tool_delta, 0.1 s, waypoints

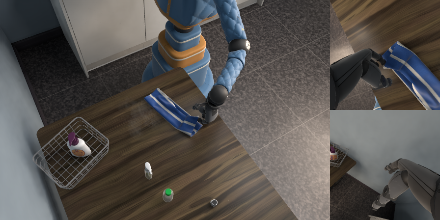R -351 578 951, 0 100 0, -87 0 -50, 96, tips 17 -13 122, 29 106 123, 6 107 125, -18 107 121. L 172 1107 627, -47 70 53, -47 -71 53, 17, tips 17 -21 123, 26 -72 125, 6 -38 69, -13 -41 66. Camera 1905, 2 87 50, 100 -2 0

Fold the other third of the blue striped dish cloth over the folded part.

R500500501500500500500 L512499501500500500499t500500500i500500500m500500501r500500500
